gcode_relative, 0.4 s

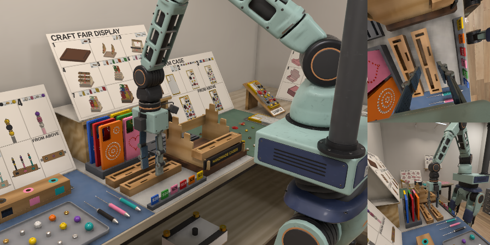R 464 151 55, 0 0 -100, -100 -1 0, 53. Base. Camera -320 854 575, 64 -69 -34, -73 -68 0

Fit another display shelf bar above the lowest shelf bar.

G91 G1 X0.0 Y1.5 Z-10.1
